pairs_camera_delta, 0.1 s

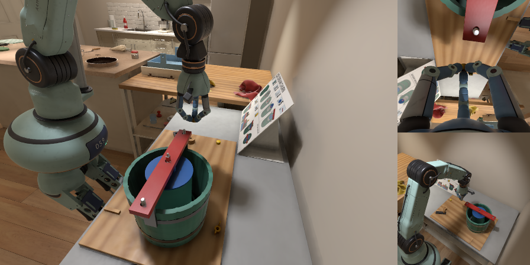R -16 -48 566, -2 77 64, -80 -40 46, 8, tips 0 -12 144, 10 6 144, -11 5 145. Base. Camera 1295, 4 -83 -56

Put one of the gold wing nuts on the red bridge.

position x=-14 y=+3 z=-46 rotation rx=+0.9 ry=+4.3 rz=+3.6 grip=-8 thumb thumb_x=+0 thumb_y=+3 thumb_z=-1 index index_x=-5 index_y=-2 index_z=-2 middle middle_x=+8 middle_y=-4 middle_z=-4 | base forward=+0 left=+0 turn_left=+0.0
